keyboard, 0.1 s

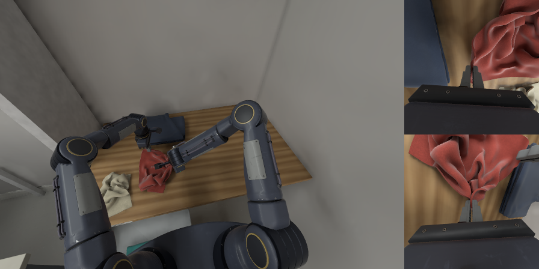R -148 716 433, -24 88 40, -44 -47 77, 4. L -309 721 533, 0 100 0, 6 0 -100, 4. Base. Head -12 48. Camera 1602, 0 74 67, 100 0 0

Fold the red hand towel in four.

R> d1 r17 w1 k1 e2 z2 L> a2 r19 s5 i2 x2
